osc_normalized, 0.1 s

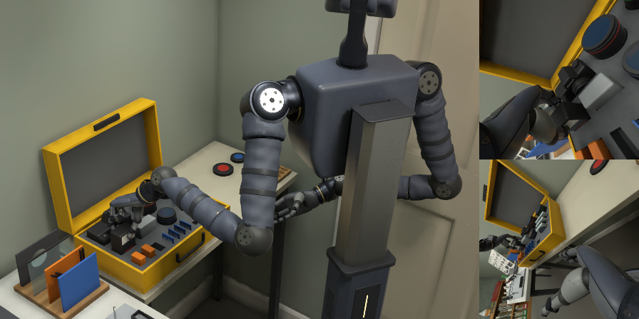R 174 112 101, -51 86 -9, 78 42 -46, 96, tips 15 -12 123, 21 106 124, 4 106 125, -13 107 122, -28 104 102. L 210 579 131, -22 34 -92, -83 -55 -1, 36, tips 15 -21 124, 23 -72 126, 7 -72 125, -10 -43 56, -22 -42 51. Base. Camera -1264 837 1290, 79 -32 -53, -36 -93 3

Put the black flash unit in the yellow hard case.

[0.000, 0.000, 0.000, 0.000, 0.000, 0.000, -1.00, 0.000, 0.000, 0.000, 0.000, 0.000, 0.000, 0.000, 0.000, 0.000, 0.000, 0.000, 0.000, 0.000, 0.000, 0.000, 0.000, 0.001, -0.016, 0.000, 0.000, 0.000, 0.55, 0.000, 0.000, 0.000, 0.000, 0.000, 0.000, 0.000, 0.000, 0.000, 0.000, 0.000, 0.000, 0.000, 0.000, 0.000, 0.000, 0.000, 0.000]
